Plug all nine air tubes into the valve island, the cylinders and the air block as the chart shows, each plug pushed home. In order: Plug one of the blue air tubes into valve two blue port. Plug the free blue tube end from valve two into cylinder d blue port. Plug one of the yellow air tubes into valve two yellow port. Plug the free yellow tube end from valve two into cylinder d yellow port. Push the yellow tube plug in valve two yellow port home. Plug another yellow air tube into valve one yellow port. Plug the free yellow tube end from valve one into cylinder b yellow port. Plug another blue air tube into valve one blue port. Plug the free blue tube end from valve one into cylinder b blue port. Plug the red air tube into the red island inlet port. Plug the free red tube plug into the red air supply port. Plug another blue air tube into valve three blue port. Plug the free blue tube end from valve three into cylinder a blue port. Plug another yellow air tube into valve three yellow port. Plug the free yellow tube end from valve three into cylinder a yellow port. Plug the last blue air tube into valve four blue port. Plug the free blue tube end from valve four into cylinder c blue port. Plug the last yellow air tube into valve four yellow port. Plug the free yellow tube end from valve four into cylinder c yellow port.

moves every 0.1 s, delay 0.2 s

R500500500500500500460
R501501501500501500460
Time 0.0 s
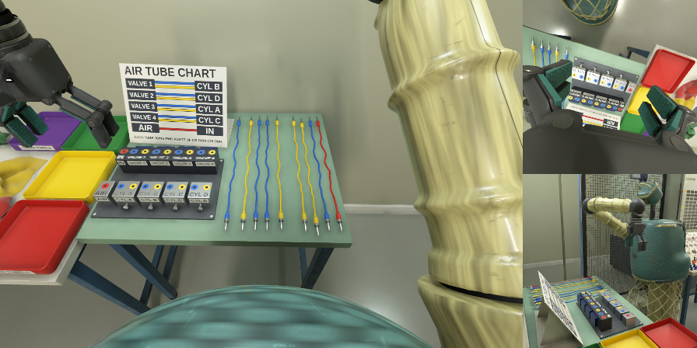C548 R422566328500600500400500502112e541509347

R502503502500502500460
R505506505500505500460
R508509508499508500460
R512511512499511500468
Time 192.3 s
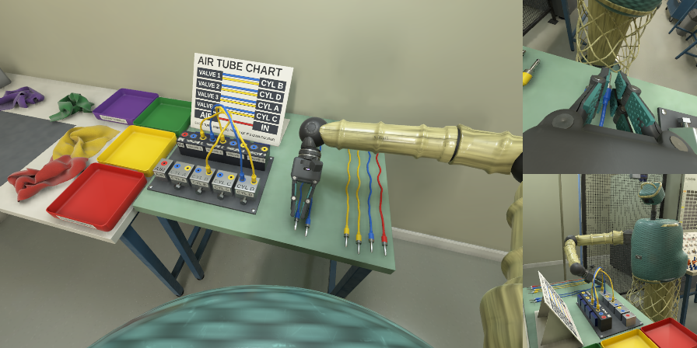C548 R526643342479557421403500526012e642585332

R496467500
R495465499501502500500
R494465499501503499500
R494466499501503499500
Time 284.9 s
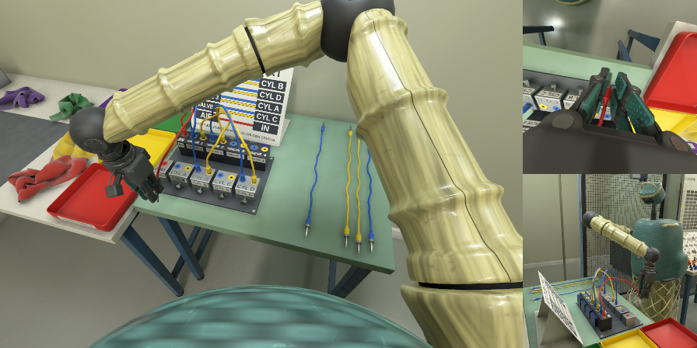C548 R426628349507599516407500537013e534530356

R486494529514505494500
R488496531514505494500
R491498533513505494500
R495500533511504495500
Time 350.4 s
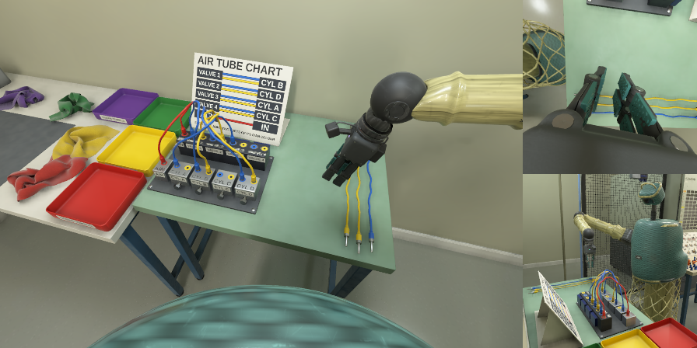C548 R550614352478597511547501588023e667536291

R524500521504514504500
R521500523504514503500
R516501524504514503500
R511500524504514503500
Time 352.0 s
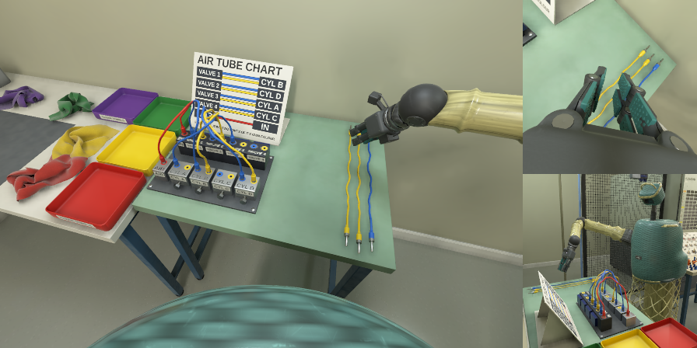C548 R577619394487581557597500523023e674547285

R508514529509513500500
R507515529509512500500
R507514531509512500500
R507515532508511499500
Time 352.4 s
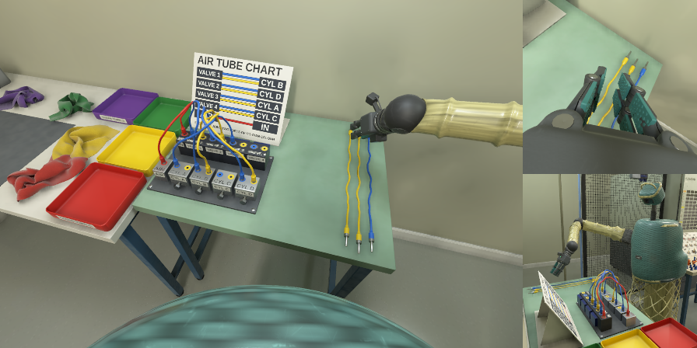C548 R581625407498573568600500503023e670550293

R508517533507510499500
R508519531506508499500
R508520530506507499500
R507521529506506499500
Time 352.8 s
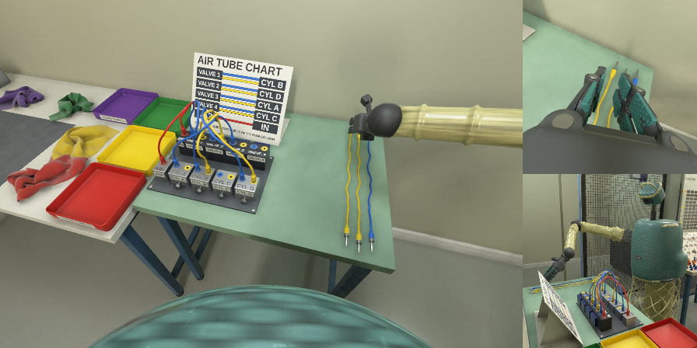C548 R585632421510565575599500487023e665554304

R505520527505505498500
R504517523504504498500
R503511516502503499500
R501505509502502500500
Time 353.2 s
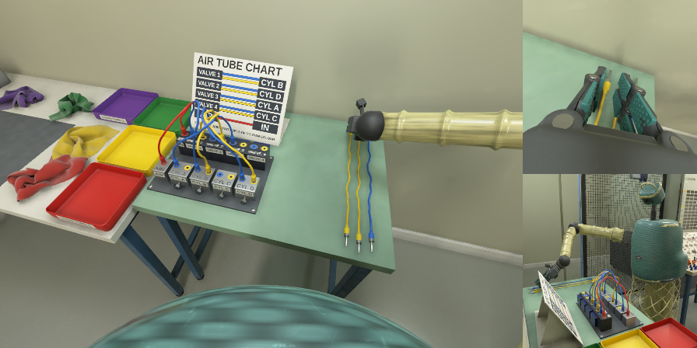C548 R588641434518559578597500478023e659559314

R500502504
hold
R499499500
hold
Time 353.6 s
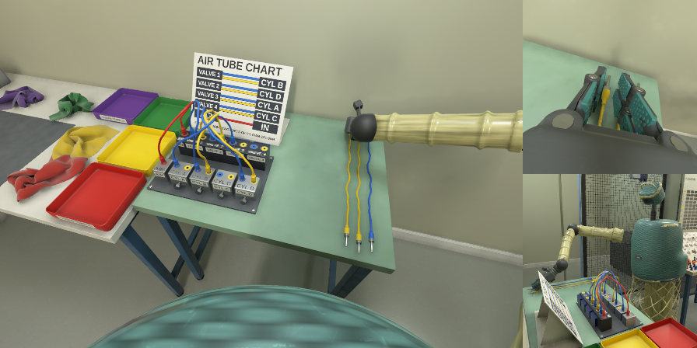C548 R589645439521557579597501474023e656561318

hold
hold
hold
R499499500e500503500
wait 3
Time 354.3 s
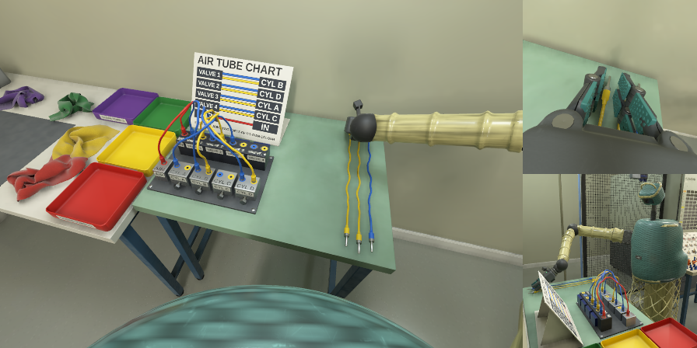C548 R589644439521557580597500475023e656562318

R500500500
R501501501
R501502501
R501503502
R501503502
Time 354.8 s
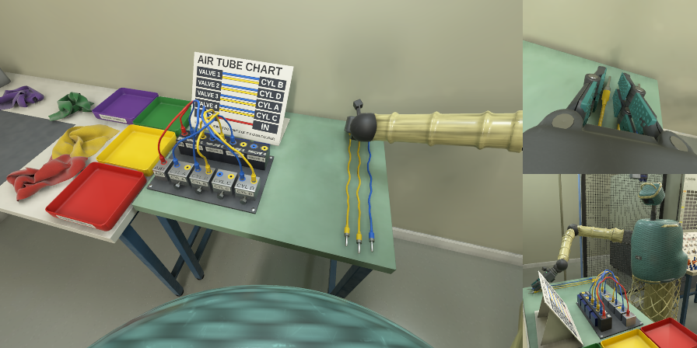C548 R589644439521557580597500474023e656562318

R500503502499500500500
R500503501
R500504501
R500505500
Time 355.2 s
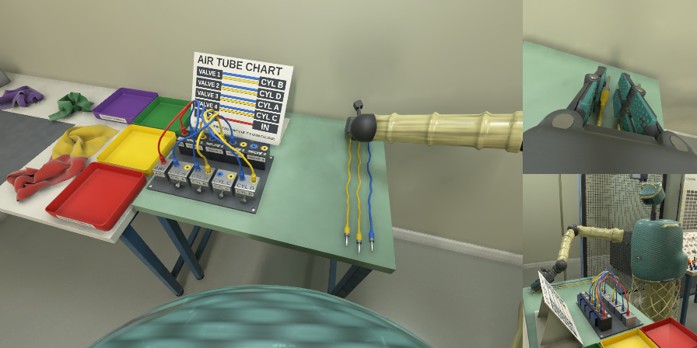C548 R590646440521557579597500474023e656562318

R500505500
R500504500500500499500
R499504500
R499504499
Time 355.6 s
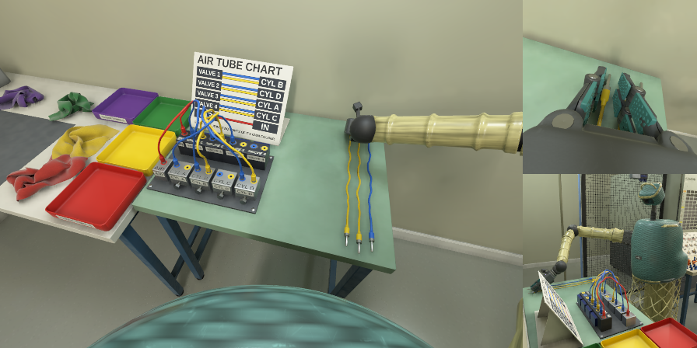C548 R590648440521558579597500474023e656563319

R499503499
R499500500
hold
hold
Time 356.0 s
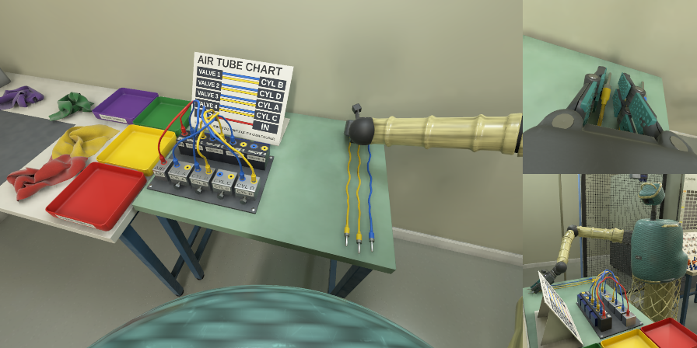C548 R590649441521557579597500474023e655564319

hold
hold
hold
R500500500500500500477
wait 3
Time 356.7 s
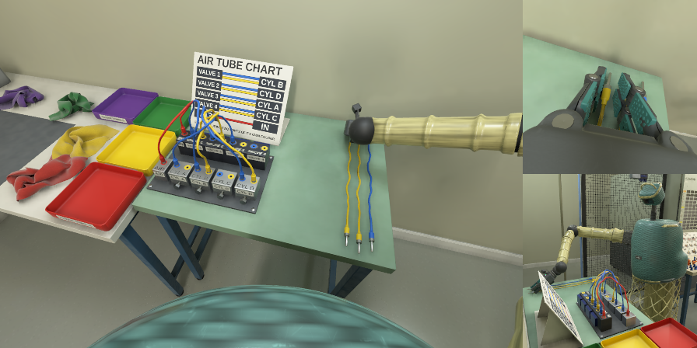C548 R590649441521557579597500474022e655564319

hold
hold
R499495500499500500500
R499489500497500501500
R498479501495500501500
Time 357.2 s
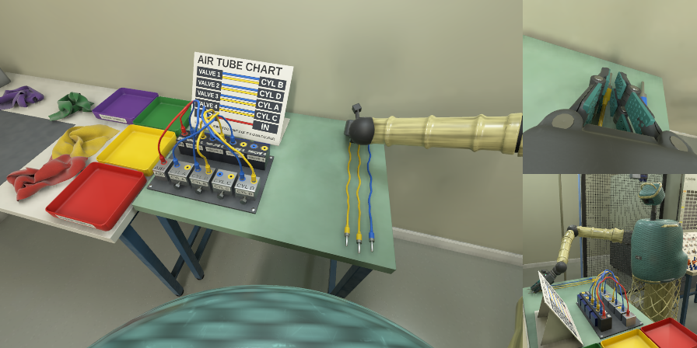C548 R590649440521557579597500474012e655564319

R497469502493501502500
R494462500489502503500
R491460496486503504500
R488463490485504504500
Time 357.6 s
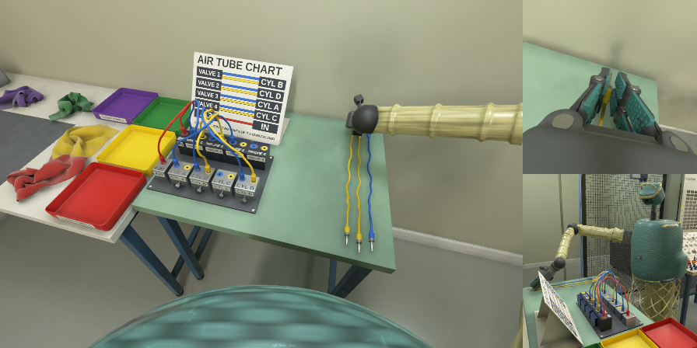C548 R590641441520563575597500474012e655557318

R487467485485506504500
R486472483486507504500
R484475484487508505500
R483478485487508505500
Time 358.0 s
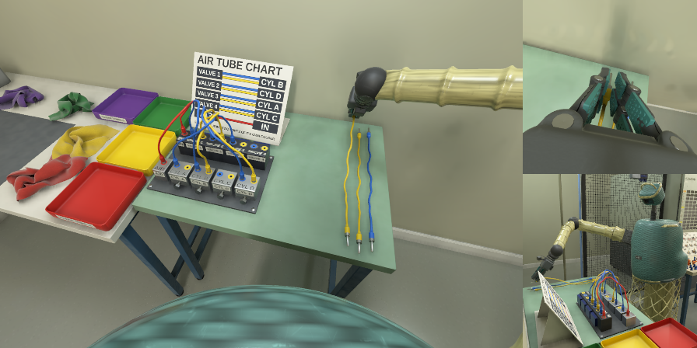C548 R585625437520578559595500468012e652545318

R481480486487508505500
R481484486487509505500e488493510
R481488486488509506500
R480492486488509506500
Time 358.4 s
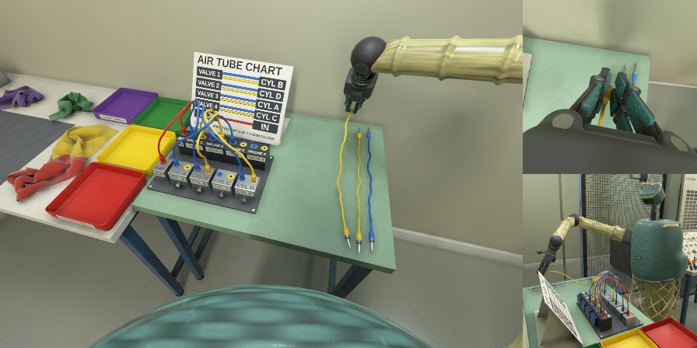C548 R578615430519589541591500458012e647538321

R479493487488509506500
R477493488489509507500
R475494489489509507500
R476495489490510507500
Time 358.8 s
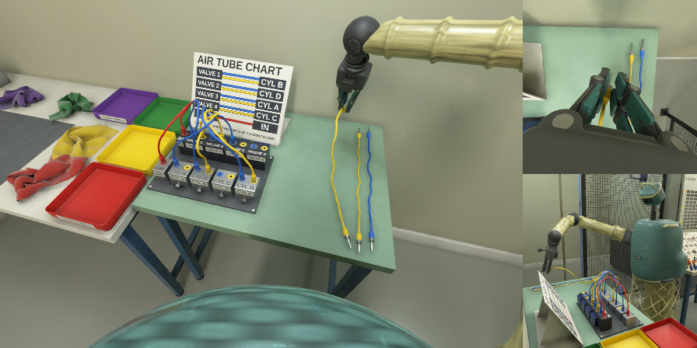C548 R570611425515596523584500446012e642536325

R476496489491510508500
R475495489491510508500
R473495488491511508500
R471497490492511509500
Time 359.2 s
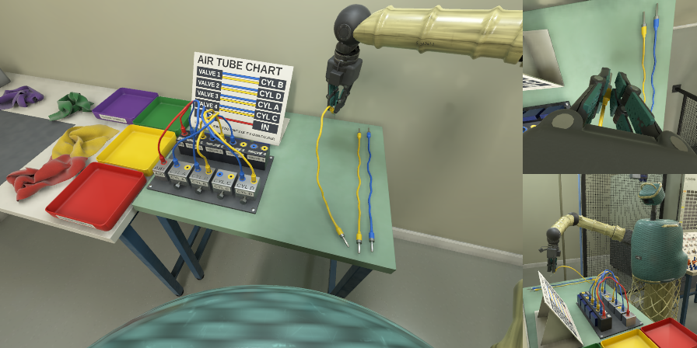C548 R559608420506600507576500435012e638535329

R471497491492510509500
R470498491492510509500
R469499491493511509500e495510507
R469500492494511510500
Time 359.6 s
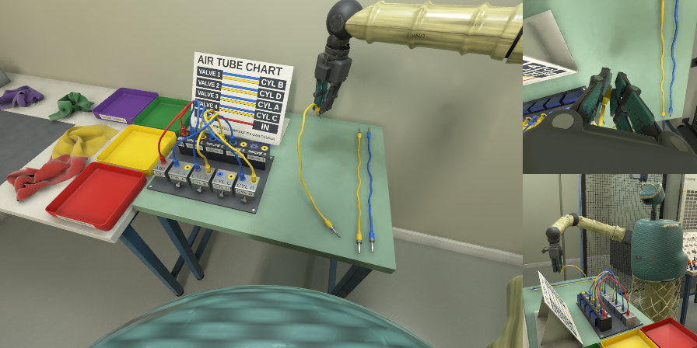C548 R547607415494600495564500423012e634536333

R471501492494510510500
R470505492494510510500
R468509493495511510500
R467511493495511510500
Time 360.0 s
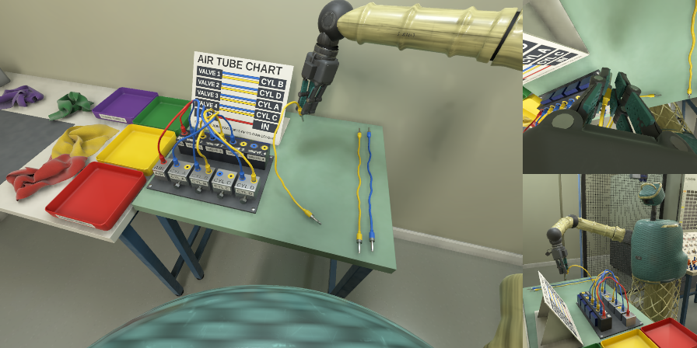C548 R534606411479597487551499414012e632539336

R466510493496510510500
R465511493497510510500
R465512492498509509500
R465512492498509509500e497515506
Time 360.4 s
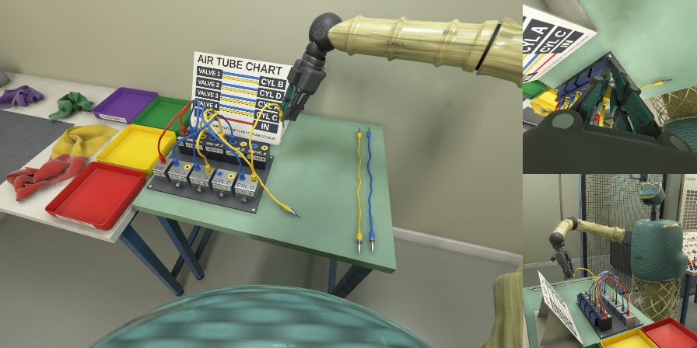C548 R520610408463592484537499407012e630544338

R465512492498508508500
R467512493499507507500
R467512494499506506500
R470514496499504505500
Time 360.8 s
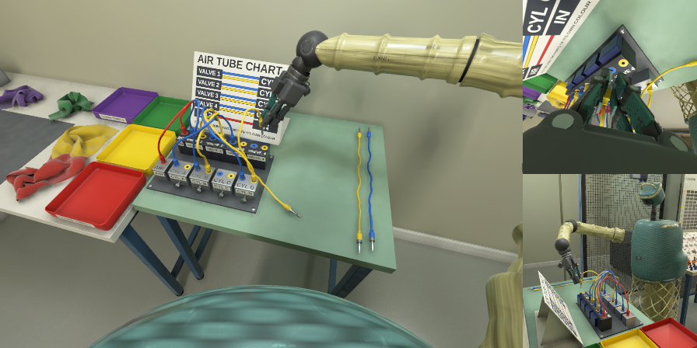C548 R504615405451586487525499403012e628549341

R476515498500503504500
R487513500
R496510500
R500505500
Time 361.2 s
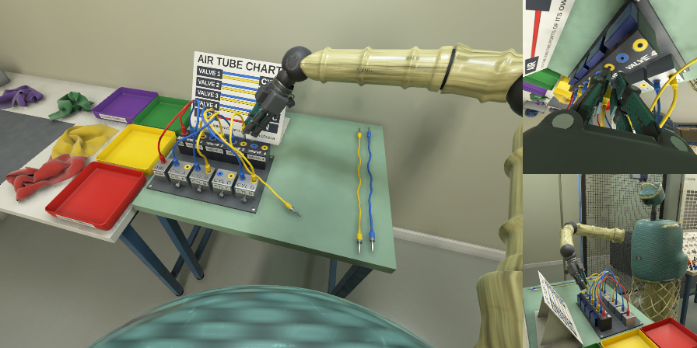C548 R492621403444582489518499402012e623552345

hold
hold
hold
R500500501
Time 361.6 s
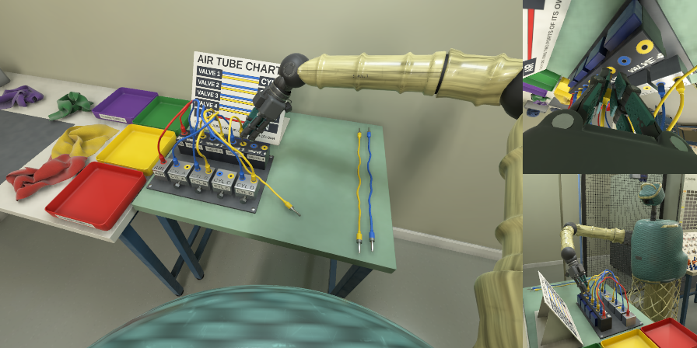C548 R491624403443582489518500402012e623554345

R501500503
R501500503
R501500501
hold
